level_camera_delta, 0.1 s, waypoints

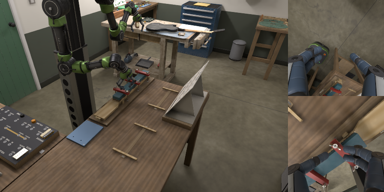R -110 799 1241, 0 100 -1, -91 0 -41, 32, tips 0 -25 129, 12 24 130, -12 23 130. L -56 640 2073, 0 100 0, 100 0 2, 71, tips 0 45 145, 12 -43 146, -12 -44 146. Base. Camera 1787, 1 57 82, 100 -2 0

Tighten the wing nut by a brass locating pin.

R484496505500470500501t500500500i500500500m500500500 L500500500500501500501t500501499i500500500m500500500 B500500500
